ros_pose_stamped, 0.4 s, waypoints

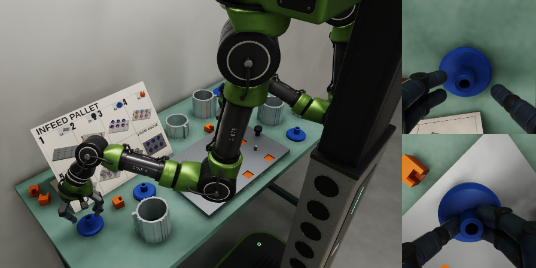R 371 -119 78, 0 -4 -100, -65 -76 3, 14, tips 0 -15 144, 12 17 146, -12 15 146. L 415 519 63, 0 0 -100, 31 95 0, 48, tips 0 33 145, 12 -32 147, -12 -32 147. Base. Camera -265 731 864, 53 -57 -62, -73 -68 0
right_pose: {position: {x: 0.3707, y: -0.1193, z: 0.0782}, orientation: {x: 0.939, y: -0.345, z: 0.005, w: 0.017}}
right_gripper: {position: 0.0138}
right_thumb: {thumb_x: 0.0000, thumb_y: -0.0154, thumb_z: 0.1443}
right_index: {index_x: 0.0115, index_y: 0.0165, index_z: 0.1462}
right_middle: {middle_x: -0.0115, middle_y: 0.0147, middle_z: 0.1458}
left_pose: {position: {x: 0.4145, y: 0.5191, z: 0.0632}, orientation: {x: -0.155, y: -0.988, z: -0.001, w: 0.001}}
left_gripper: {position: 0.0479}
left_thumb: {thumb_x: 0.0000, thumb_y: 0.0330, thumb_z: 0.1455}
left_index: {index_x: 0.0115, index_y: -0.0321, index_z: 0.1469}
left_middle: {middle_x: -0.0115, middle_y: -0.0319, middle_z: 0.1466}
base: {forward: 0.0000, left: 0.0000, turn_left: 0.000}

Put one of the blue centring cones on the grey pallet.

right_pose: {position: {x: 0.3702, y: -0.1194, z: 0.0545}, orientation: {x: 0.939, y: -0.344, z: 0.006, w: 0.019}}
right_gripper: {position: 0.0000}
right_thumb: {thumb_x: 0.0000, thumb_y: -0.0033, thumb_z: 0.1391}
right_index: {index_x: 0.0115, index_y: 0.0041, index_z: 0.1417}
right_middle: {middle_x: -0.0115, middle_y: 0.0044, middle_z: 0.1420}
left_pose: {position: {x: 0.4145, y: 0.5174, z: 0.0399}, orientation: {x: -0.158, y: -0.987, z: 0.002, w: 0.002}}
left_thumb: {thumb_x: 0.0000, thumb_y: 0.0327, thumb_z: 0.1456}
left_index: {index_x: 0.0115, index_y: -0.0325, index_z: 0.1465}
left_middle: {middle_x: -0.0115, middle_y: -0.0326, middle_z: 0.1468}
